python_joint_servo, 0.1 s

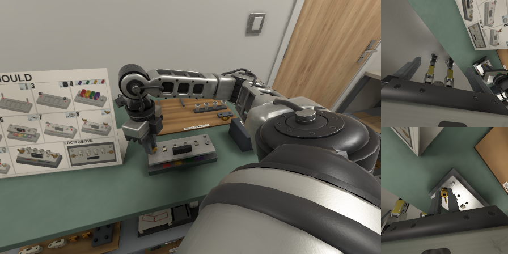R joints 67 60 -63 121 -96 102 41, 371 -242 71, 0 0 -100, 29 -96 0, 15. L joints 129 15 -102 76 -53 98 -120, 435 41 305, 0 0 -100, 0 -100 0, 110. Torso joints 383. Base. Head -53 40. Camera 91 -68 406, 46 -62 -64, -80 -60 0
right.servo_j([1.172, 1.045, -1.094, 2.116, -1.675, 1.781, 0.717])
right.gripper.move(0.015)
left.servo_j([2.255, 0.257, -1.776, 1.327, -0.927, 1.717, -2.090])
left.gripper.move(0.110)
torso.move(0.383)
base.move(0.000, 0.000, 0.000)
head.move(-0.932, 0.694)

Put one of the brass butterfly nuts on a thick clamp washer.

right.servo_j([1.156, 1.041, -1.077, 2.116, -1.681, 1.787, 1.143])
right.gripper.move(0.006)
left.servo_j([2.255, 0.256, -1.776, 1.326, -0.927, 1.718, -2.091])
